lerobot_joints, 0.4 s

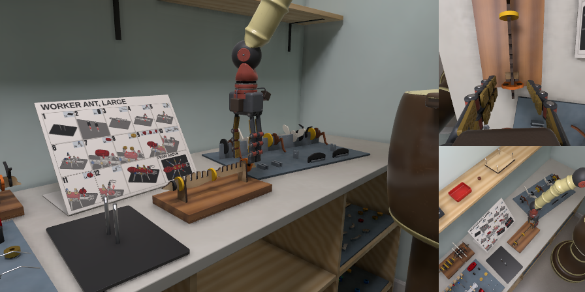R joints -52 24 46 80 -1 30 -58, 379 444 107, 0 0 -100, 94 34 0, 60. Torso joints 352. Base. Camera -431 849 338, 90 -36 -23, -37 -93 0
{"j1.pos": -52.0, "j2.pos": 23.8, "j3.pos": 46.2, "j4.pos": 80.0, "j5.pos": -0.5, "j6.pos": 29.6, "j7.pos": -57.6, "grip.pos": 45, "t1.pos": 352.3, "forward.pos": 0.0, "left.pos": 0.0, "turn_left.pos": 0.0}

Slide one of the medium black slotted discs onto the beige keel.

{"j1.pos": -51.7, "j2.pos": 18.8, "j3.pos": 43.8, "j4.pos": 82.4, "j5.pos": -0.5, "j6.pos": 34.9, "j7.pos": -57.9, "grip.pos": 45, "t1.pos": 352.4, "forward.pos": 0.0, "left.pos": 0.1, "turn_left.pos": 0.0}
